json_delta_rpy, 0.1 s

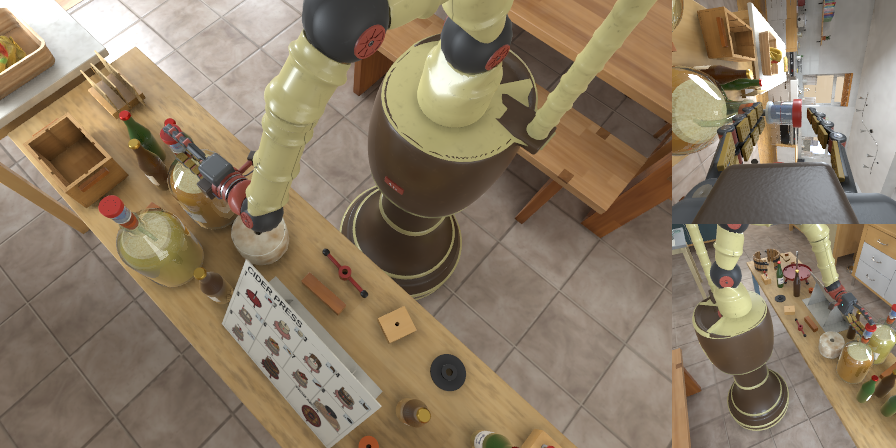R 524 -377 363, 0 -98 -18, 0 -18 98, 75. Base. Camera 669 226 1191, -27 -25 -93, -68 74 0

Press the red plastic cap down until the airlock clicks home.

{"arm": {"position": {"x": 0.3, "y": -0.1, "z": -1.8}}}
